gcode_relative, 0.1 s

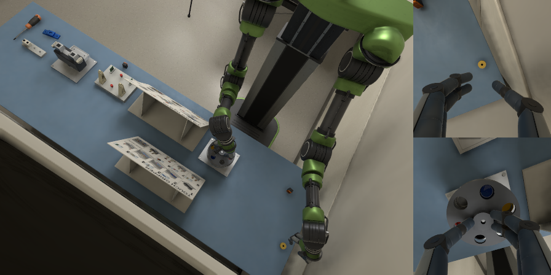R 506 -44 107, -1 0 -100, -25 -97 0, 27, tips 0 -22 145, 12 22 146, -12 22 146. L 709 444 164, 0 0 -100, 52 85 0, 34, tips 0 26 145, 12 -25 146, -12 -25 147. Base. Camera 935 -25 1328, -34 -10 -93, -53 84 11

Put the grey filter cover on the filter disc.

T1 G91 G1 X0.5 Y0.7 Z-0.6 A0.0 B0.0 C0.0 S12.4
T2 G91 G1 X0.0 Y0.0 Z0.0 A0.0 B0.0 C0.0 S34.0
